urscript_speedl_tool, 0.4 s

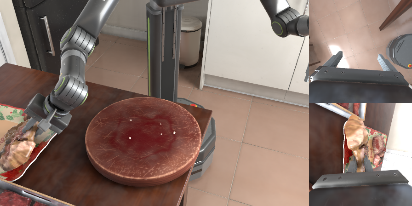R -354 649 672, -69 73 6, -72 -69 6, 19. L 571 644 889, -15 95 -27, -70 10 71, 110. Camera 754, 0 63 78, 100 0 0

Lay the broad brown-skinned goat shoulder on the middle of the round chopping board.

speedl(in_tool([0.002, 0.014, -0.012, 0.00, 0.00, 0.00]), a=5) # right
rq_move(255) # right
speedl(in_tool([0.000, 0.000, 0.000, 0.00, 0.00, 0.00]), a=5) # left
rq_move(0) # left
